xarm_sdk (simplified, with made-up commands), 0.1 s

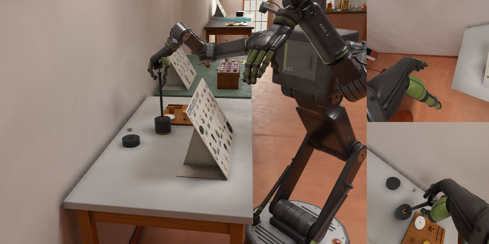R 490 -452 276, 0 0 -100, 75 -67 0, 27, tips 15 25 124, 24 67 126, 6 66 125, -10 39 63, -22 39 57. L 550 215 436, 0 0 -100, -100 0 0, 96, tips 15 12 123, 21 -106 124, 4 -106 125, -13 -107 122, -28 -104 102. Base. Camera 1267 872 708, -52 -76 -40, -82 57 -3
right.set_servo_cartesian([490.3, -452.4, 275.9, 180.0, 0.1, 48.2])
right.set_gripper_position(235)
right.move_thumb(14.9, 25.0, 124.0)
right.move_index(23.6, 66.7, 125.5)
right.move_middle(6.0, 66.5, 125.3)
right.move_ring(-9.8, 39.1, 62.7)
right.move_little(-21.7, 38.7, 57.3)
left.set_servo_cartesian([549.6, 214.8, 435.8, 179.9, 0.0, -90.0])
left.set_gripper_position(850)
left.move_thumb(15.0, 12.0, 123.1)
left.move_index(21.1, -105.6, 124.2)
left.move_middle(4.0, -106.2, 125.3)
left.move_ring(-12.6, -106.9, 121.5)
left.move_little(-28.1, -104.4, 102.2)
base.move(0.0, 0.0, 0.0)

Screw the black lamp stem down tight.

right.set_servo_cartesian([490.5, -453.2, 275.5, 180.0, 0.1, 69.5])
right.set_gripper_position(214)
right.move_thumb(14.7, 27.6, 124.0)
right.move_index(24.0, 67.3, 125.1)
right.move_middle(6.0, 67.0, 124.9)
right.move_ring(-9.9, 39.4, 64.0)
right.move_little(-21.5, 39.2, 58.3)
left.set_servo_cartesian([549.7, 215.0, 435.6, 179.9, 0.0, -90.0])
base.move(-0.1, -0.1, 0.0)
